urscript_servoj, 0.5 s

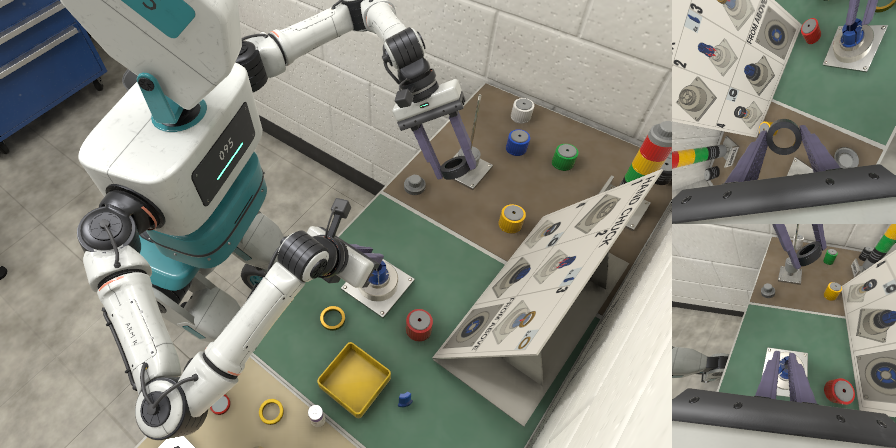R joints 73 42 -59 115 -91 75 -4, 449 -34 102, 18 59 -79, 96 -30 0, 15. L joints 96 56 -76 111 -98 76 158, 546 196 152, 52 -24 -82, -85 -26 -46, 58. Torso joints 230. Camera 661 -535 970, -29 51 -81, 92 39 -8
servoj([1.2667, 0.7362, -1.0228, 2.0125, -1.5948, 1.3081, -0.0674]) # right
rq_move(224) # right
servoj([1.6753, 0.9769, -1.3303, 1.9357, -1.7112, 1.3321, 2.7582]) # left
rq_move(139) # left
set_torso([0.230])

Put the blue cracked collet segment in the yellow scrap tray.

servoj([1.2329, 0.7448, -1.0380, 2.0205, -1.6230, 1.2807, -0.0790]) # right
rq_move(158) # left
